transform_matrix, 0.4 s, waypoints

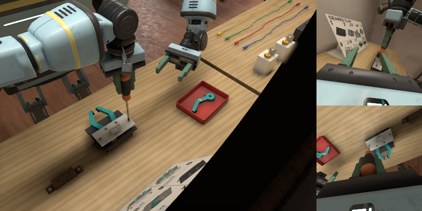R 375 122 206, -1 0 -100, -15 -99 0, 29. L 394 271 200, 42 -91 0, -91 -42 0, 66. Base. Camera 838 -115 688, -53 42 -74, 60 80 2
right matrix: 0.989 -0.147 -0.005 0.375 -0.147 -0.989 -0.001 0.122 -0.005 0.002 -1.000 0.206; gripper: 0.029
left matrix: 0.001 -0.907 0.421 0.394 0.001 -0.421 -0.907 0.271 1.000 0.002 0.000 0.200; gripper: 0.066
base: 0.000 0.000 0.000

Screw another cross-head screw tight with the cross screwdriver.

right matrix: 0.989 -0.147 -0.003 0.375 -0.147 -0.989 -0.002 0.123 -0.003 0.003 -1.000 0.211; gripper: 0.000
left matrix: 0.002 -0.907 0.421 0.395 0.001 -0.421 -0.907 0.271 1.000 0.002 0.000 0.200
